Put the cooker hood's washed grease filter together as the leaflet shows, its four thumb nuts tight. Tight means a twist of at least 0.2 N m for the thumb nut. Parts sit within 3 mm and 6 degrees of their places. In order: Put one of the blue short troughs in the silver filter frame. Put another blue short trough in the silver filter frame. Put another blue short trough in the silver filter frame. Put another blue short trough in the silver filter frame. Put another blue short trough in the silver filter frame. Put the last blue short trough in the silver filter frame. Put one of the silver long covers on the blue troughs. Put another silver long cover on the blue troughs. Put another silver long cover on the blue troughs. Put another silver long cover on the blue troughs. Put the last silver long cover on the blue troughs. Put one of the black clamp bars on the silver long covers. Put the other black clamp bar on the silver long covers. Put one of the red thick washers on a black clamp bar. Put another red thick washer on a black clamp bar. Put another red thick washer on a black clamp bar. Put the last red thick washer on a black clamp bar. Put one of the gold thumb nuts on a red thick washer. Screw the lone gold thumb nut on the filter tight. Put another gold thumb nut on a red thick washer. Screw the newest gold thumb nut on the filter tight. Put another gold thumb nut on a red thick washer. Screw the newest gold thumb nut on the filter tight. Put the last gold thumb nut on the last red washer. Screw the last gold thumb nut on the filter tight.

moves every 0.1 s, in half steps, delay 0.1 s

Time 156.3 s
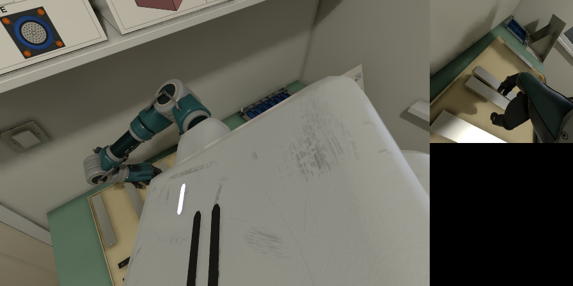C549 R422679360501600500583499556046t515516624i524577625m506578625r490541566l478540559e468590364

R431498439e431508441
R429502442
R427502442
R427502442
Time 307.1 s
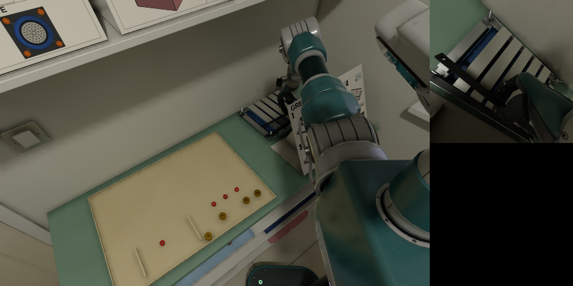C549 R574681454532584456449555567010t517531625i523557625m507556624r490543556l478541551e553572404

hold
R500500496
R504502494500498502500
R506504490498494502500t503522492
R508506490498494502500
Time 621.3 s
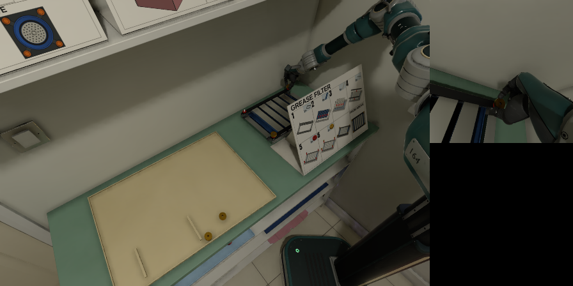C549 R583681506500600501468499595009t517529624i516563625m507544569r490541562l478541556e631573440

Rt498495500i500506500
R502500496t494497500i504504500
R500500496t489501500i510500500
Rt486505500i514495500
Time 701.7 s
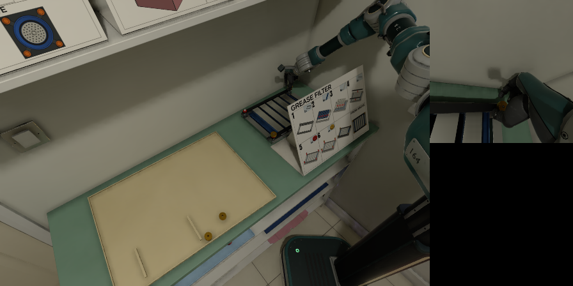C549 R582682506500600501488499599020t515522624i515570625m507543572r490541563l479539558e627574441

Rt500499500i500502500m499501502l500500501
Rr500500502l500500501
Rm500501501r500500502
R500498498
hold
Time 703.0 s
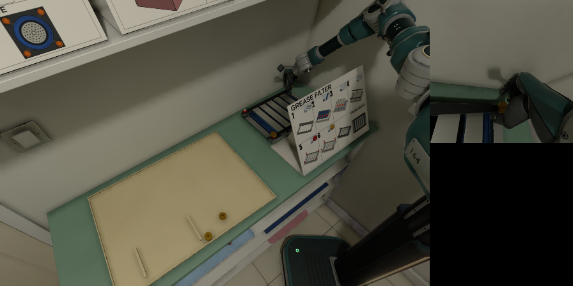C549 R581682506500600501488499599025t515519624i515575625m506543574r490540566l479539560e627574441

R508500498500492500500
R514500498500486500500
R518500496500482500500e498492502
R516498496500480500500e496490500
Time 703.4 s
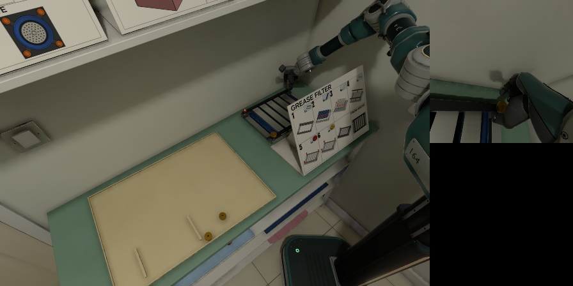C549 R582683506500600501483499599025t515519624i515575625m506543574r490540566l479539560e628574441

R514498496500480500500
R512500496500482500500
hold
R504498496500496502500
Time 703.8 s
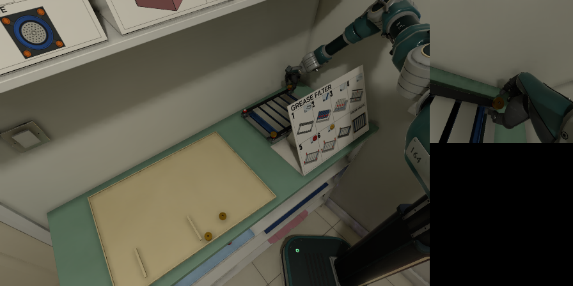C549 R585683506500600501469499595025t515519624i515575625m506543574r490540566l479539560e630572441

hold
R500498496500500500500
hold
hold
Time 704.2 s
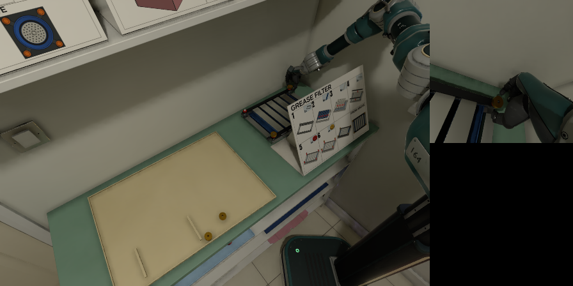C549 R586683506500600501468499595025t515519624i515575625m506543574r490540566l479539560e630572441

R498498496t500502500i500498500
R496498494t500505500i500496500
R496498494
Rt500501500i500499500
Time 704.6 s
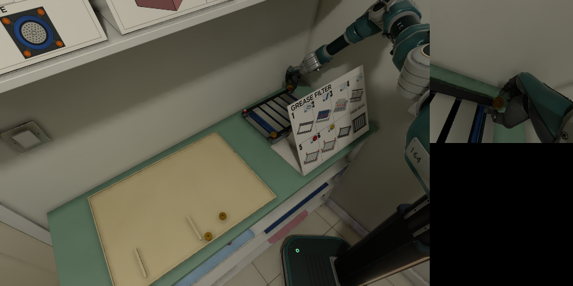C549 R585683506500600501468499595022t515521624i515573625m506543574r490540566l479539560e630572441

Rt500505499i500495499m500500499r500500499l500500499
R500498498t500499500i499500500m500501500r500500501l501500500
Rt500505499i500495499m500500499r500500499l500500499
Rt500502501i500498501m500500501r500500501l500500501
hold
Rt500497501i500498501
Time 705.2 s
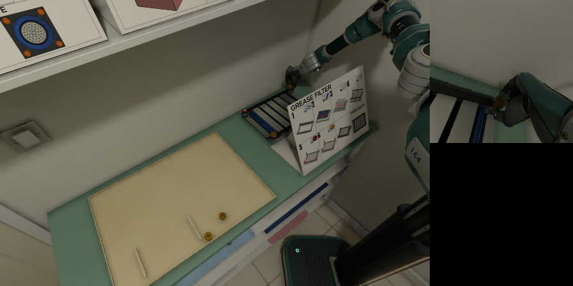C549 R585683506500600501468499595014t515526624i515568625m506543573r490540565l479539559e630572441

Ri500495500
Ri500494500
Ri500494500
Rt500507498i500494498l500500499
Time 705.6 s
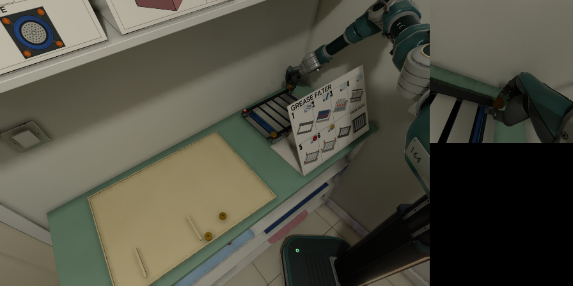C549 R585683506500600501468499595015t515524625i515565626m506543574r490540566l479539560e630572441

Rt501519495i502484494m500500497r500500497l500500498
Rt503528491i505474489l501500497
Rt503530489i506471487m500500497r500500497
Rm500500497r500500497l501501497
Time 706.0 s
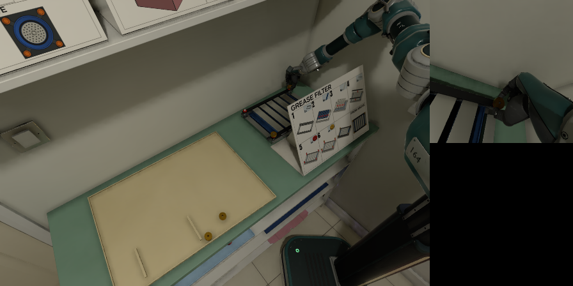C549 R585683506500600501468499595010t516528624i515562625m506544572r490540564l479539558e630572441

Rm500500497r500500497
Ri506471486m500500497r500500497l500500498
Rm500500497r500500497l500500498
hold
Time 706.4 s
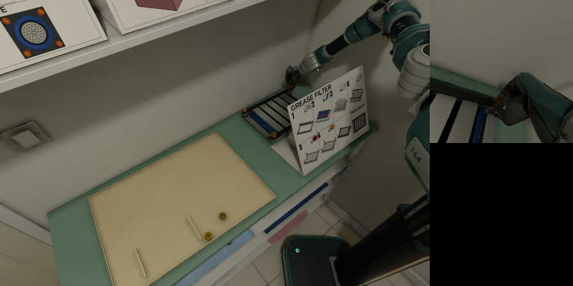C549 R585683506500600501468499595009t516529624i515562625m506544568r490540560l479540555e630572441

Rm500500497r500501497l500501498
hold
Rt502529489m500500497l500501498
hold
R500498496500504500500m500501498r499501499
R500498496500508500500
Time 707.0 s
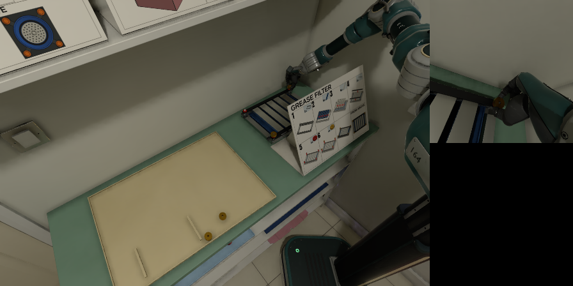C549 R585683506500600501468499595009t516528624i515562625m506544564r490541557l479541552e630572441

R500498496500508500500
R500498496500508500500t501521493i504477491r500501499l500501499
R500498496500510500500t500513496i502485495m500500499
R500498496500510500500t501512497i502486496r500501499
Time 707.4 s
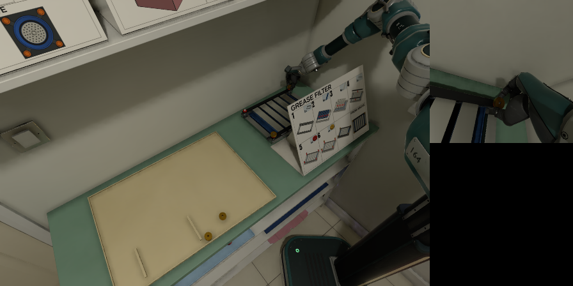C549 R585683506500600501474499597010t515528624i515562625m506545563r490542556l478542551e629572441

R502498496500510500500
R502498496500510500500
R502498496502510500500
R502496496500508500500t503513497
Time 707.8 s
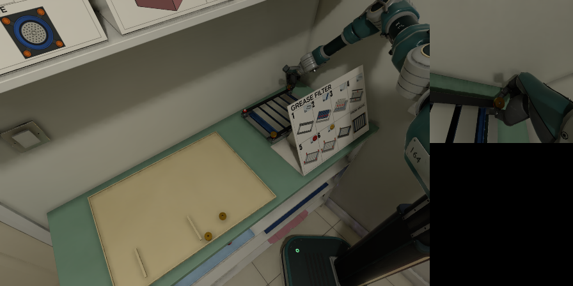C549 R585683506500600501482499598011t513528624i515563625m506545562r490543556l478542551e629572441

R502496496500508500500t504513497
R502498496500510500500t504514496i502484494
R500498496500510498500t505518495i503482493
R500498496500510498500t505521494i504479492
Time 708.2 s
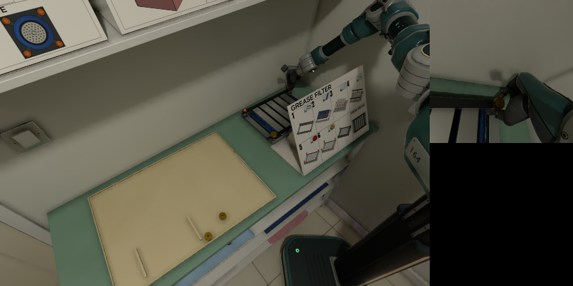C549 R585683506500600501488499599011t513528624i515562625m506545562r490543556l478542551e628572441

R502496494500510500500t506524492i504477491
R502496494500510500500t507527490i505474489
R502496496500510500500t507529489i505471487
R502496496500510500500t508529489
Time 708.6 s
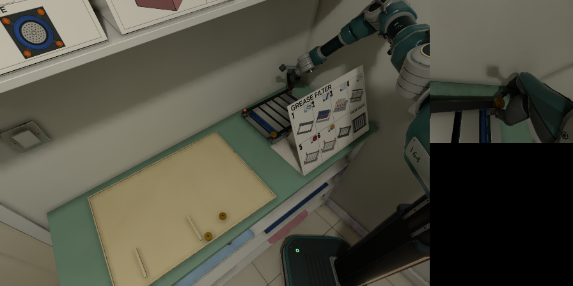C549 R585683506500600501495499600010t512529624i515562625m506545562r490543556l478542551e627572441

R502496496500510500500
R502496496500510500500
R502496496500510500500
R502496496500512500500
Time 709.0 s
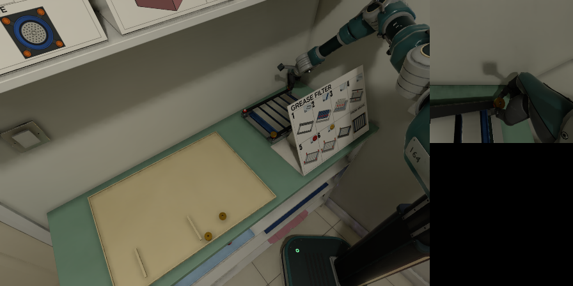C549 R585683506500600501501499600009t511529624i515562625m506545562r490543556l478542551e626573442

R502496496500512500500t511529489i505472488
R504496496500510500500
R504496496500508500500
Rt512529489i504472487
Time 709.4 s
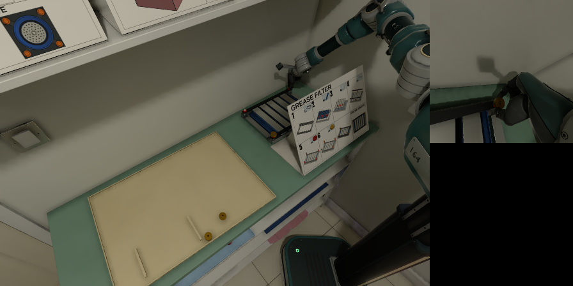C549 R585683506500600501509499600009t511529624i518562625m506545562r490543556l478542551e625573442

R502498496500504500500
hold
R502496496500504498500t513530488i505473488
R502496496500506498500
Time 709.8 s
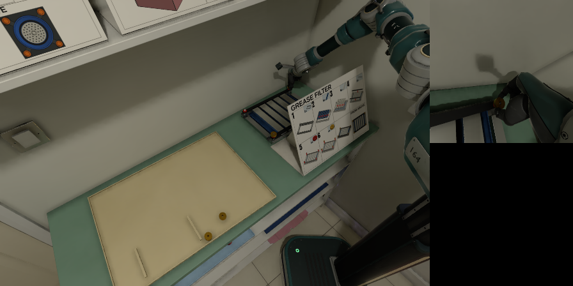C549 R585683506500600501510499599009t511529624i515562625m506545562r490543556l478542551e625573442

hold
R502498496500504502500t513530488i504472487
R502498496500504502500
R502498496500506500500
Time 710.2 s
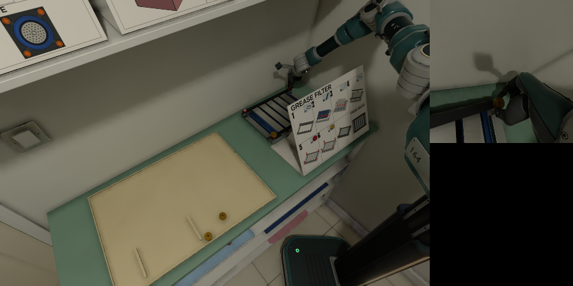C549 R585683506500600501513499599009t512529624i516562625m506545562r490543556l478542551e624573442

Rt514530488i504473488
R502498496500504500500
R502498496500504500500
R498498496500506500500t513530487i502471486
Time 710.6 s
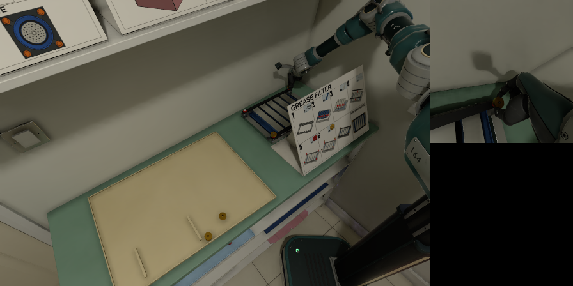C549 R585683506500600501515499599009t514529624i520562626m506545562r490543556l478542551e624573442

hold
R498498496500504500500
R500498496500504500500t515530488i504473488
R500498496500506500500
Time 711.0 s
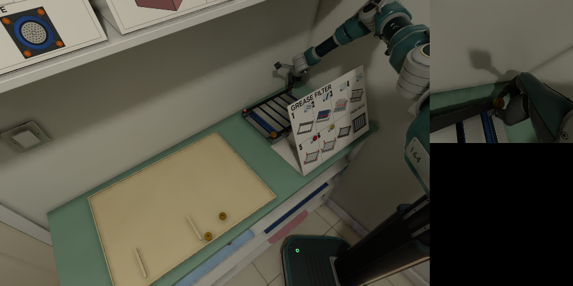C549 R585683506500600501517499598010t513529624i516562625m506545562r490543556l478542551e623573442

hold
R500498496500506500500
hold
R500496494500506500500
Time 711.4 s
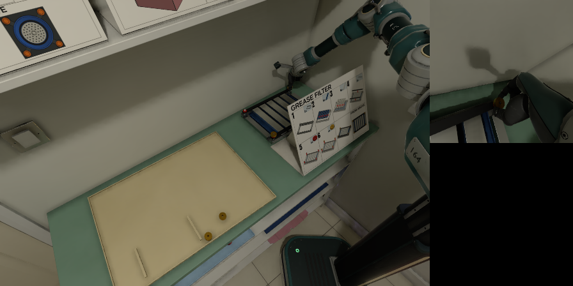C549 R585683506500600501520499598010t515528624i515562625m506545562r490543556l478542551e623573442

hold
R502498494500504500500
R504498494500504498500t501522491i506472488
R500496490500504500500t490508497i505474488
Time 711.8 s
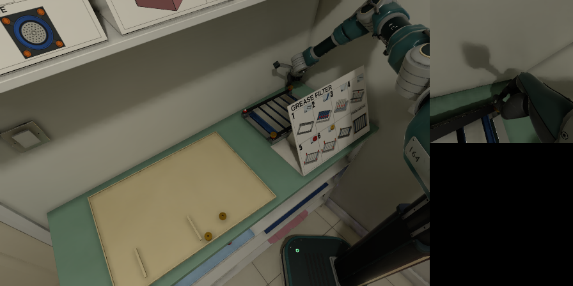C549 R585683506500600501523499597000t528554615i517554623m507545562r490543556l478542551e623573442

R498494490500504500500m500500501
R500496494500500500500t492504499i505478489
Rt492505498i504477488
R500496494t492506498
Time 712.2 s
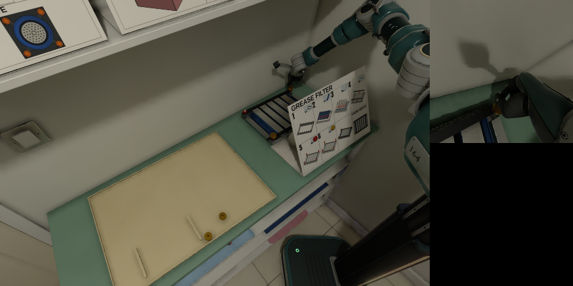C549 R586683507501600501524499597000t527554616i517551623m507545563r490543556l478542551e622573442

Ri505477488
Rt492507497
Ri505476488
Rt492508496i505476487
Rt488485508i499506502m500499512r500497511l501497509
R498496490t488487508
R498490490t488489507
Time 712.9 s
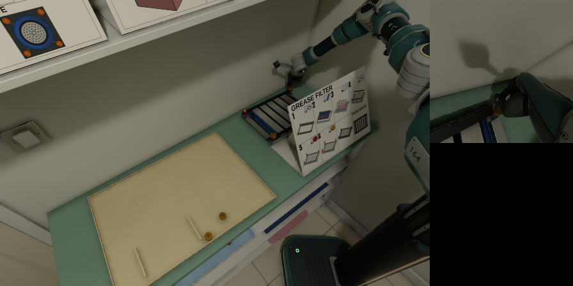C549 R585683507501600501524499597000t527553617i517551624m507544565r490542558l478541552e622573442

R502486494t490492504
R506484496t492499500i502487496m500500499r500501499l500500499
R508482494t495511494i505475490m500500497r500500497l500500497e502492502
R508488496t497520488i507468483
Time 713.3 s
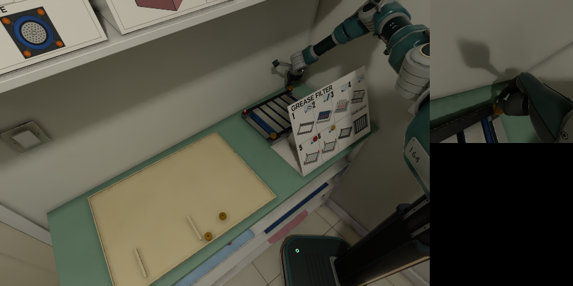C549 R584680506500600501524499597000t522549622i516557626m507544574r490540566l479539559e624573442

Ri506471484m500500497r500500497l501500497
Rm500500497r500500497
Rm500500497r500500497l501501498
Rt494519490m500500497r500500497l500500498
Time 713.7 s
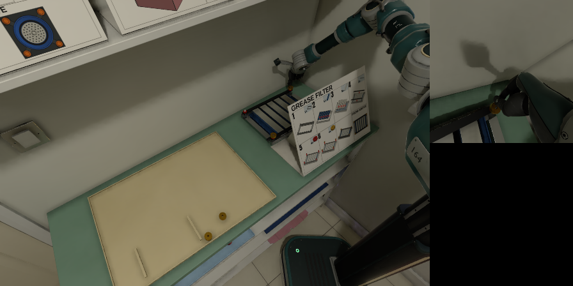C549 R585679506500600501524499597000t525550621i517551624m507544570r490540562l479539556e624572442

Rt497518490m500500497l500500498
R500496496500496500500t495512494i504480490m500500499r500500499l500500499
R502494496500490500500t492492501i501500498m500500502r500500502l500500502
R504492496500482500500t489473504i498520501m500500505r500500504l500499505
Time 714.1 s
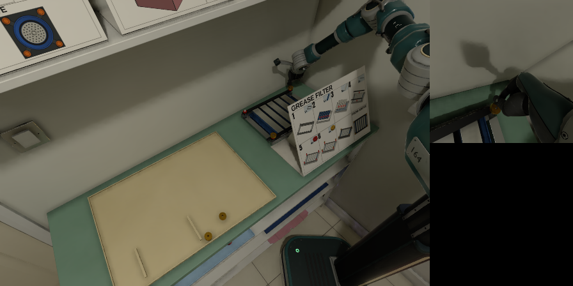C549 R585679506501600501523499597000t526550621i517550624m507544567r490540560l479540553e625572442

R504490496500476500500t489471503i498524501r500499504
R504490496500474500500m500501503r500500502l500500504
R504490496500472500500t498489500m500500502r500500502
R504490496500470502500m500500502
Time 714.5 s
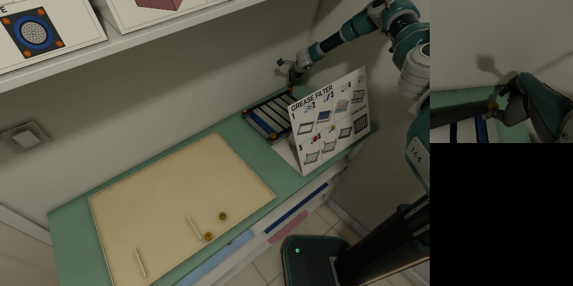C549 R586678506501600501507499600021t515522624i515573625m507544572r490539564l479539558e629570441

R502488496500470502500
R502490498500478500500r500501501
R502492498500486500500
R500496498500492500500
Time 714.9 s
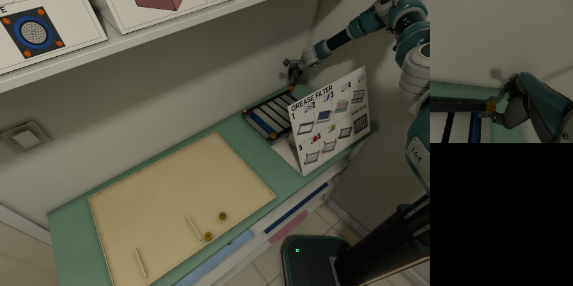C549 R586676506500600501487499599026t515518624i515575625m507544574r490540565l479539560e633568440

hold
hold
R500498496
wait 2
R500506492
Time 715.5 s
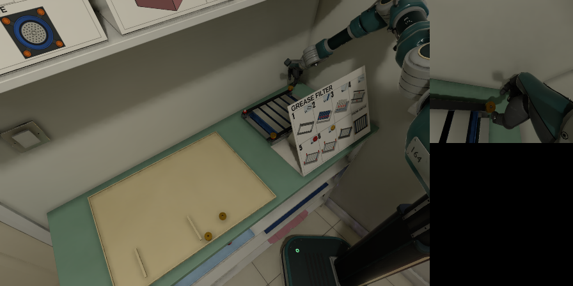C549 R586675506500600501483500599026t515518624i515575625m507544574r490540566l479539560e633568440

R498514486
R496520486
R498522490
R500522494
